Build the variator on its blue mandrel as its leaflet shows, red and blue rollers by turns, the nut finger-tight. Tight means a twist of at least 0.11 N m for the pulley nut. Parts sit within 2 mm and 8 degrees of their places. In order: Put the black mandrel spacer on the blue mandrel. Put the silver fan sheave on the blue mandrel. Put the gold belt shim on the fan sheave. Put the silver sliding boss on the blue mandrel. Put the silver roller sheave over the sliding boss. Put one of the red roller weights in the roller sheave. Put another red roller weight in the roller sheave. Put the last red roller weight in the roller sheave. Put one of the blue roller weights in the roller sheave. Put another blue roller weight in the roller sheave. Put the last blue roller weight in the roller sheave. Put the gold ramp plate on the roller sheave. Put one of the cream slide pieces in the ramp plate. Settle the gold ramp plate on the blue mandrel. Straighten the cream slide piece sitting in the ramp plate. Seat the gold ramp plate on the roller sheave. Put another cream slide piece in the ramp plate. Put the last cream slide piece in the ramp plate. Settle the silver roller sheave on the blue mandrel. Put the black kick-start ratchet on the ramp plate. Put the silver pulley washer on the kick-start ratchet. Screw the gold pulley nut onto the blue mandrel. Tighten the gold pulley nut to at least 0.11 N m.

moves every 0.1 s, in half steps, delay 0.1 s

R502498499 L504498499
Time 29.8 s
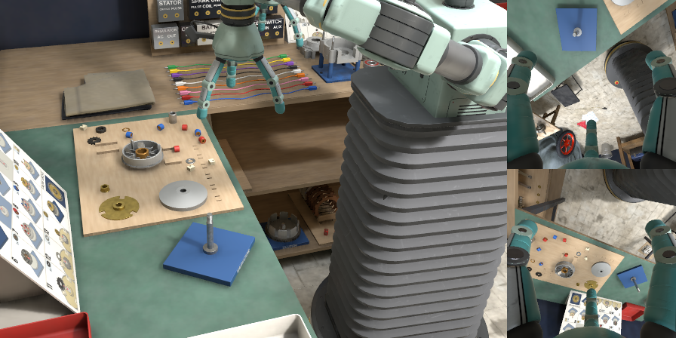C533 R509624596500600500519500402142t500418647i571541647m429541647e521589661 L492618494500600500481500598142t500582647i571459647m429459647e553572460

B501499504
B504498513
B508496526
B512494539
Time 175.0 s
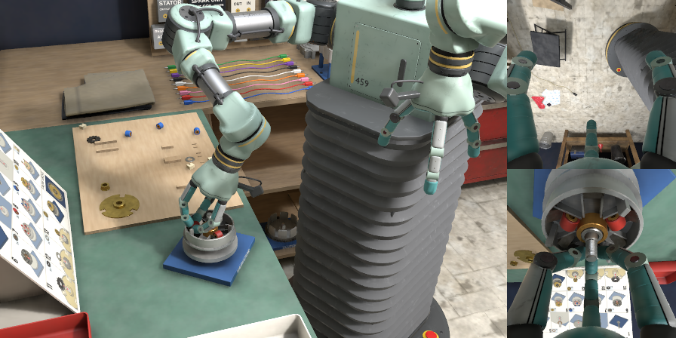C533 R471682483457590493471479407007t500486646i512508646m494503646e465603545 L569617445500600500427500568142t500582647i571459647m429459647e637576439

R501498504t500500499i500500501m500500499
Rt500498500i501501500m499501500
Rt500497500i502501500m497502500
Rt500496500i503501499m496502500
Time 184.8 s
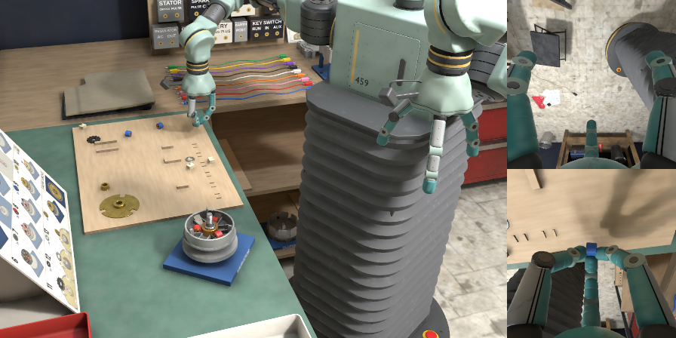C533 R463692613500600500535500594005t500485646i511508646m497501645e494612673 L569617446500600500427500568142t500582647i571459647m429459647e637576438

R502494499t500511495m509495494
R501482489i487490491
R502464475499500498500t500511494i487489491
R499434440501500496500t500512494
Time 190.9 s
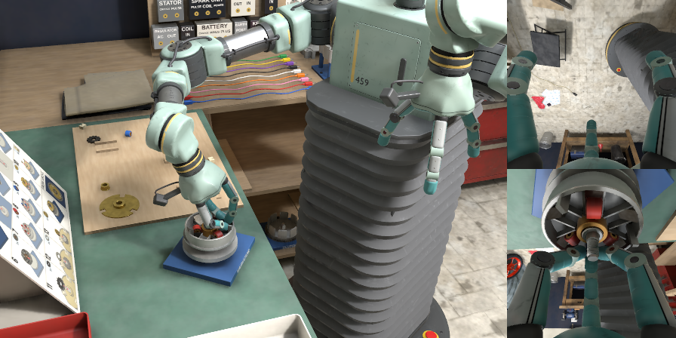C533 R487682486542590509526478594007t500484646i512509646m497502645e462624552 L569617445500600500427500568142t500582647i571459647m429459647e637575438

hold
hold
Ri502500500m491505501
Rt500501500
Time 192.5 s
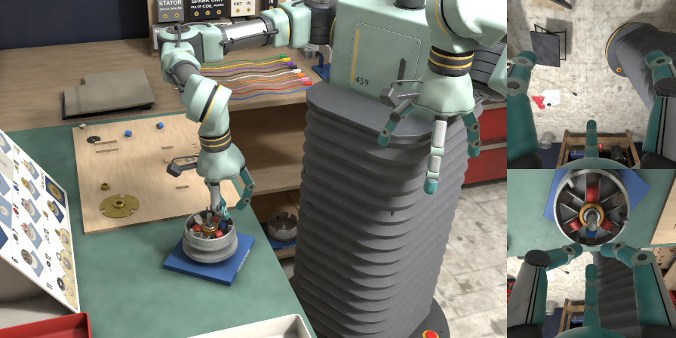C533 R489673487507600501531497595028t500478647i519511646m481511646e461613552 L569617445500600500427500568142t500582647i571459647m429459647e637575438

hold
hold
hold
hold
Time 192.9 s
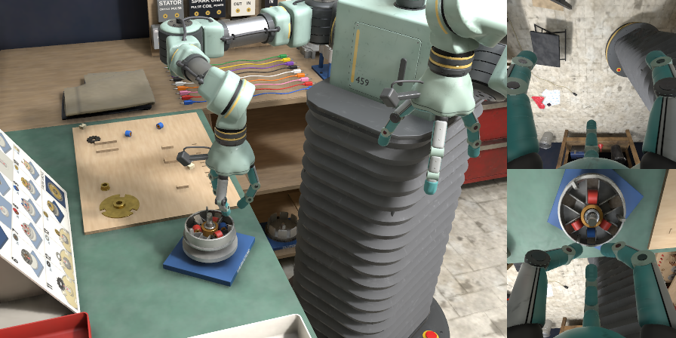C533 R489672487499600500531501595028t500478647i519511646m481511646e461611551 L569617445500600500427500568142t500582647i571459647m429459647e637575438

hold
R495494514500504500500
R485490529500512500500
R464490559500528500500
R443494590500544500500
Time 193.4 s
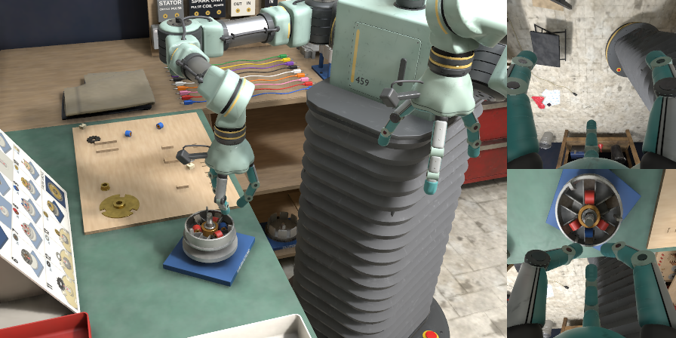C533 R488671489499600500535500594028t500478647i519511646m481511646e459611555 L569617445500600500427500568142t500582647i571459647m429459647e637575438

R424498618499556498500
R414500635499564498500
R410498644499568498500
R409498647500570500500
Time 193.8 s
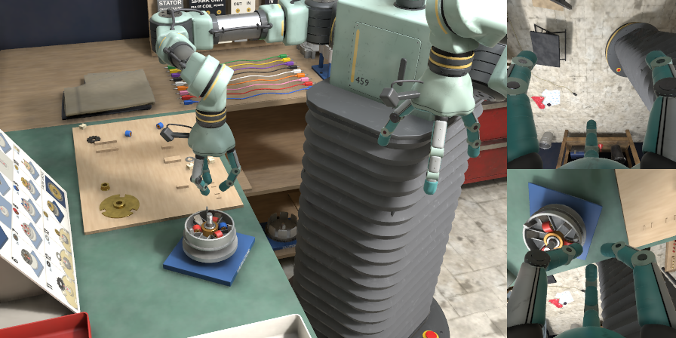C533 R475671508500600499563501578028t500478647i519511646m481511646e451613578 L569617445500600500427500568142t500582647i571459647m429459647e637575438

R409498647500570500500
R410498644500572500500
R410498644502572499500
R410498644502570499500
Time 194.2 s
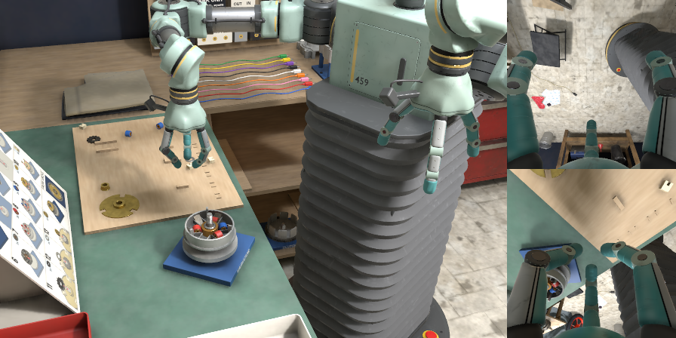C533 R460671532500600499589501546028t500478647i519511646m481511646e451614606 L569617446500600500427500568142t500582647i571459647m429459647e637575438

R408498645502570499500
R410498644500570500500
R410500644500570500500
R410506644500570500500
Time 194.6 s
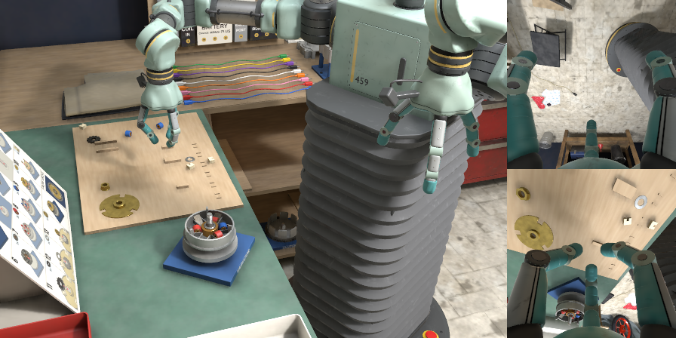C533 R444671557500600499600500506028t500478647i519511646m481511646e457614629 L569617446500600500427500568142t500582647i571459647m429459647e637575438

R411522646502570499500
R410540644502570499500
R410562644502570501500
R412578642501570502500
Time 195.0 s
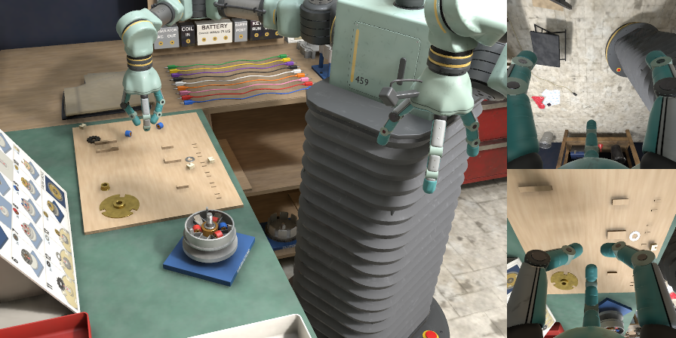C533 R428676581501600499594499465028t500478647i519511646m481511646e464614643 L569617446500600500427500568142t500582647i571459647m429459647e637575438

R419582631501564502500
R431574614501554502500
R453554579501538502500
R473534547501524502500
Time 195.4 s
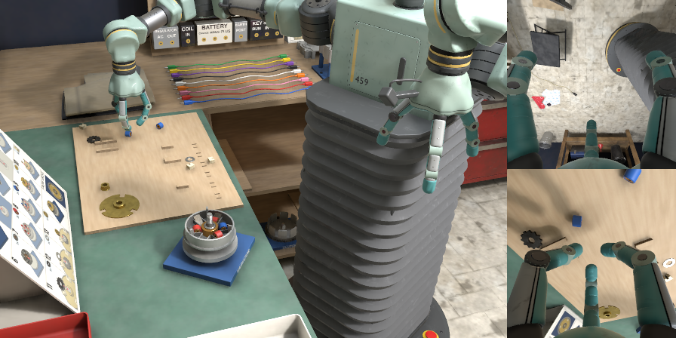C533 R415690602501600500576499435028t500478647i519511646m481511646e467615648 L569617446500600500427500568142t500582647i571459647m429459647e637575438

R489514522
hold
hold
hold
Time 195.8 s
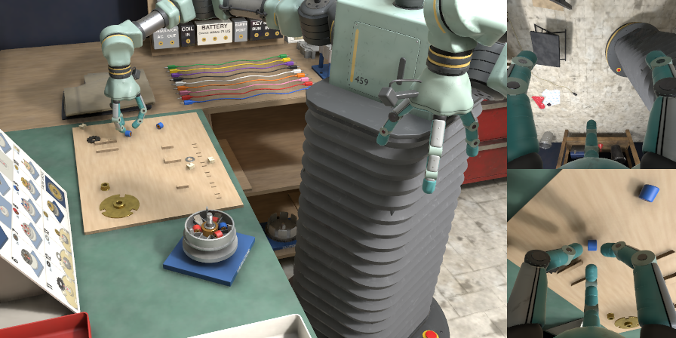C533 R412693606500600500570500429028t500478647i519511646m481511646e467615648 L569617446500600500427500568142t500582647i571459647m429459647e637575438

hold
hold
R503496497
R505496495
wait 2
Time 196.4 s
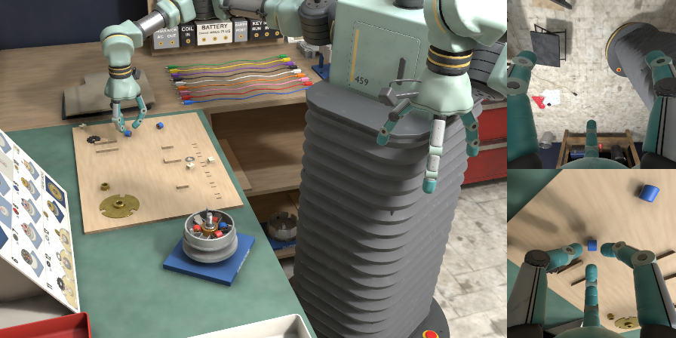C533 R412693606500600500571500429028t500478647i519511646m481511646e467615648 L569617446500600500427500568142t500582647i571459647m429459647e637575438

R502496499
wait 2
R502500499500502500500
R502506499500504500500
R501518498500506500500
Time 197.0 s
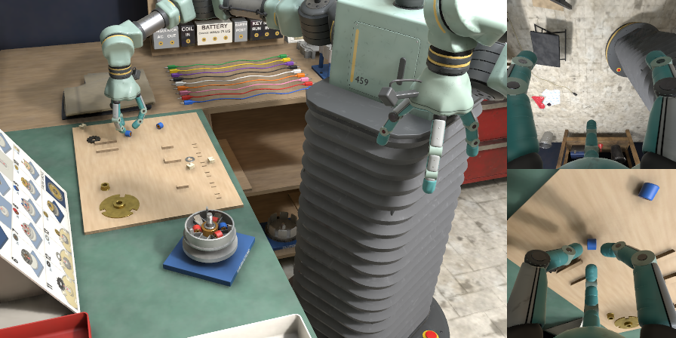C533 R412693606500600500570500429028t500478647i519511646m481511646e466616647 L569617446500600500427500568142t500582647i571459647m429459647e637575438

R502526499
R504526499
R502518501
hold
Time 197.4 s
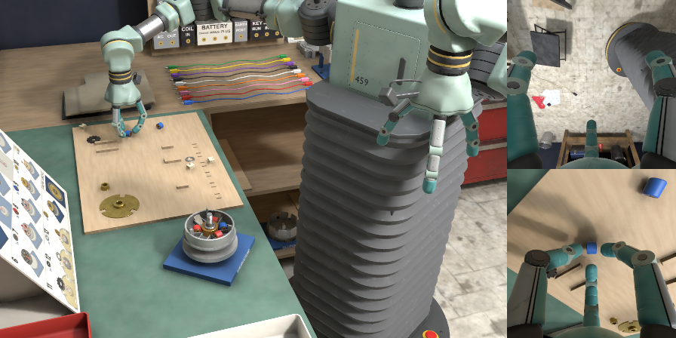C533 R412698605500600500569500427028t500478647i519511646m481511646e466617646 L569617446500600500427500568142t500582647i571459647m429459647e637575438

hold
hold
R504498499t500504500i497498500m503498500
Rt500505500i496498500m504498500
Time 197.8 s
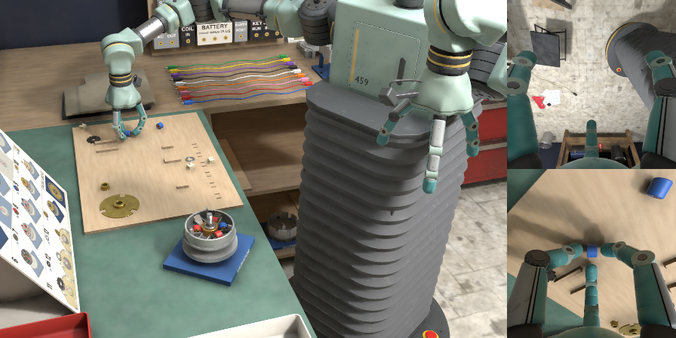C533 R412698606500600500568500427028t500478647i519511646m481511646e466617646 L569617446500600500427500568142t500582647i571459647m429459647e637575438

Rt500505500i496498500m504498500
Rt500505500i496497500m504498500
Rt500505500i496497500m504498500
Rt500505500i496497500m504498500
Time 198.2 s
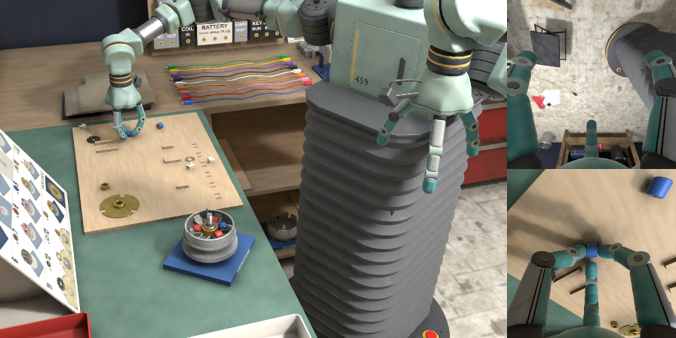C533 R412699605500600500569500427017t500485647i515509647m486508647e466617646 L569617446500600500427500568142t500582647i571459647m429459647e637575438

Rt500500499i500499500m504498500
Rt500499499i500500499m504498500
Rm504497500
Rm504497500
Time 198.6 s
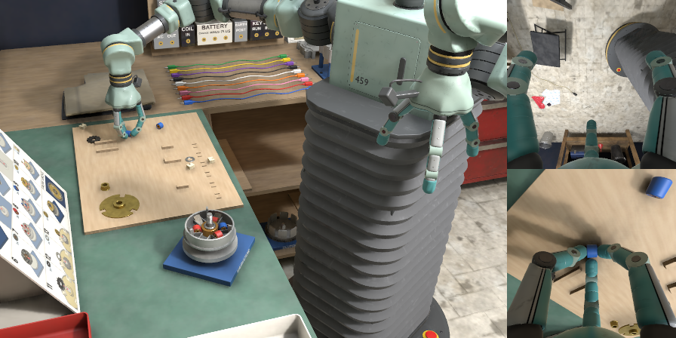C533 R412699605500600500569500427014t500484646i515509647m490506647e466617646 L569617446500600500427500568142t500582647i571459647m429459647e637575438

Rm505497500
Rm505498500
Rt500502499i498498499m503499498
Rt500506498i493495497m507496495
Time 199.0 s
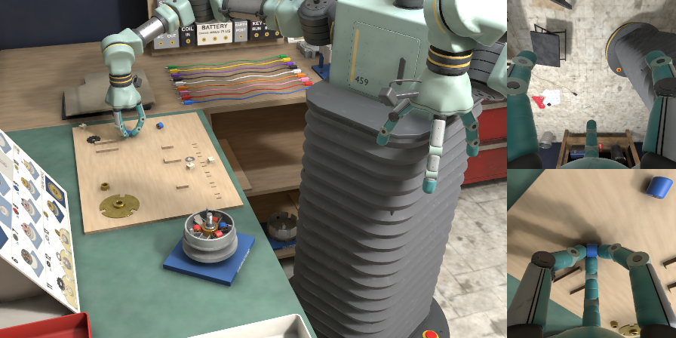C533 R412699605500600500569500427010t500484646i515509646m495503647e466617646 L569617446500600500427500568142t500582647i571459647m429459647e637575438

hold
Rt500506498i491495496m506496496
Rt500507497i490494495m507496496
Rt500508496i490494494m508495495
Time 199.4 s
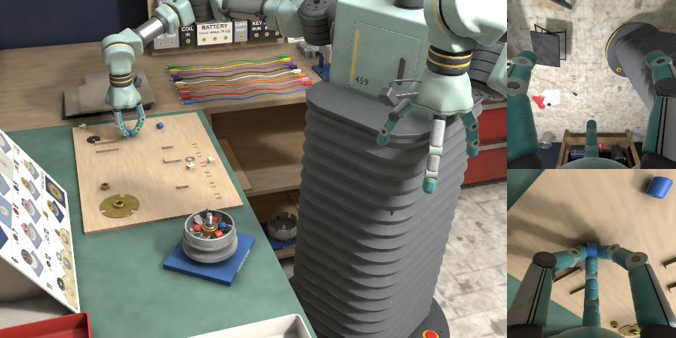C533 R412699605500600500569500427007t500486646i513508646m496502645e466617646 L569617446500600500427500568142t500582647i571459647m429459647e637575438

hold
Ri490493494
Rt500508496m509496494
Rt500509496i490492494m509495494
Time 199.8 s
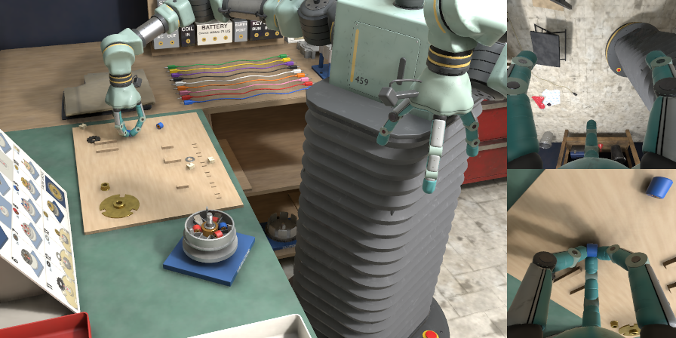C533 R412699605500600500568500427006t500486646i512508646m496502645e466617646 L569617446500600500427500568142t500582647i571459647m429459647e637575438

R502490501
R502484501t500509495
R502472501i489492493m509495494
R502464499t500510495i489491493
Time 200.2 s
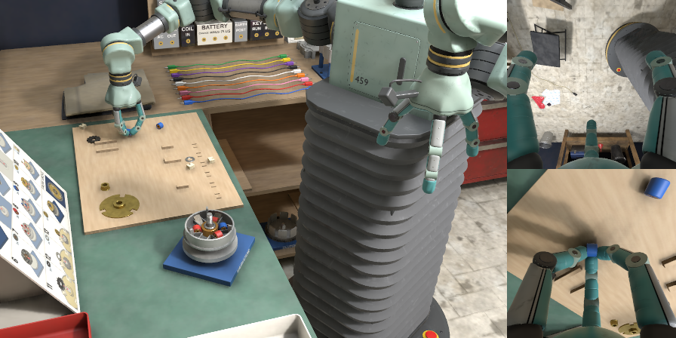C533 R412697606500600500568500427006t500486646i512508645m496502645e466617647 L569617446500600500427500568142t500582647i571459647m429459647e637575438

R502464499i488491493m510495494
R502470499
Rt500510495
Ri488490492m510494493
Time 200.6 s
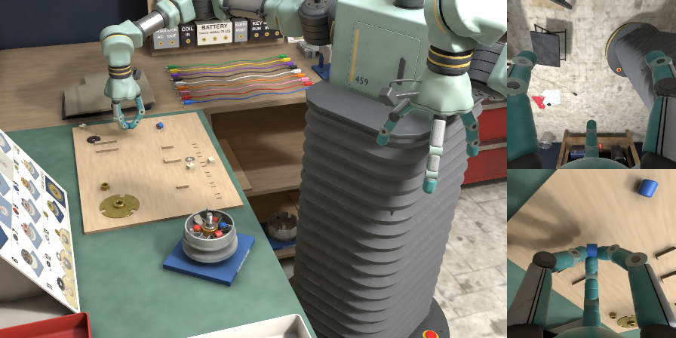C533 R412692606500600500568500427006t500486646i512508645m496502645e467615647 L569617446500600500427500568142t500582647i571459647m429459647e637575438

R502494499t500511494i487490492
hold
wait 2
R510480489
R518460473499500502500
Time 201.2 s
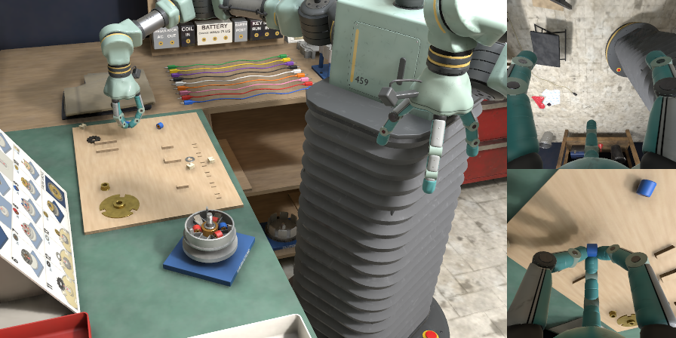C533 R412692605500600500568500427005t500486645i512508645m496502645e467615647 L569617446500600500427500568142t500582647i571459647m429459647e637575438

R533426439495500503500
R549400406491502505500
R565390377488502503500
R574400360486502504500
